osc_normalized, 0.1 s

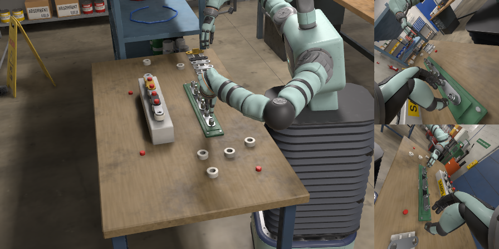R 424 -231 178, 0 0 -100, 47 88 0, 31, tips 13 18 104, 20 61 105, 5 61 105. L 433 172 82, 1 -5 -100, -12 99 -5, 31, tips 13 -17 104, 20 -61 105, 6 -62 105. Base. Camera 472 1627 936, 3 -85 -53, -100 -1 -4

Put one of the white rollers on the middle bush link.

[0.000, 0.000, 0.000, 0.000, 0.000, 0.000, 0.23, 0.000, 0.000, 0.000, 0.000, 0.000, 0.000, 0.000, 0.000, 0.000, 0.001, -0.001, 0.019, 0.020, 0.006, 0.001, 0.22, 0.000, 0.000, 0.000, 0.000, 0.000, 0.000, 0.000, 0.000, 0.000, 0.000, 0.000, 0.000]
